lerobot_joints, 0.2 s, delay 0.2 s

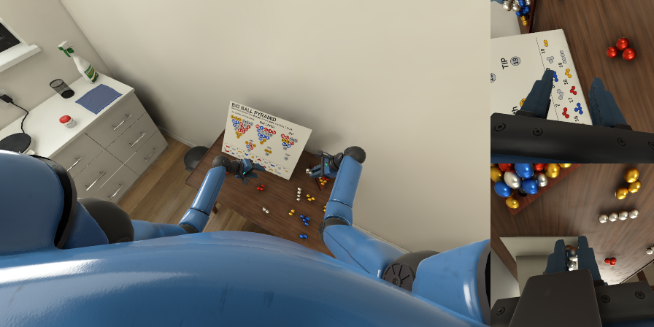R joints 18 15 80 22 -99 78, 515 -269 102, 4 38 -92, -100 6 -2, 18. L joints -9 0 87 46 -66 26, 484 1 97, 26 -71 -65, -36 55 -75, 49. Torso joints 796. Base. Head 9 62. Camera 94 9 903, 47 7 -88, 15 -99 0
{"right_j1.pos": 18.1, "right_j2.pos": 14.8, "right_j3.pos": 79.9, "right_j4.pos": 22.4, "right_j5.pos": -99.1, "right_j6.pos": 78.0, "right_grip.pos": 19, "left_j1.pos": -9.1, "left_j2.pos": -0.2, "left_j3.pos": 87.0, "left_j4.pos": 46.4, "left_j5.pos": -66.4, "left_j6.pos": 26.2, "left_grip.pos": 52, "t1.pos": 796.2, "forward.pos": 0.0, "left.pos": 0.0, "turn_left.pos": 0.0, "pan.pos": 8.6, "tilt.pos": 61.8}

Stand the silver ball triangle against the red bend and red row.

{"right_j1.pos": 20.2, "right_j2.pos": 21.8, "right_j3.pos": 71.6, "right_j4.pos": 8.4, "right_j5.pos": -94.6, "right_j6.pos": 57.9, "right_grip.pos": 0, "left_j1.pos": -9.1, "left_j2.pos": -0.2, "left_j3.pos": 87.0, "left_j4.pos": 46.4, "left_j5.pos": -66.4, "left_j6.pos": 26.2, "left_grip.pos": 52, "t1.pos": 796.3, "forward.pos": -0.1, "left.pos": 0.0, "turn_left.pos": 0.0, "pan.pos": 8.6, "tilt.pos": 61.8}
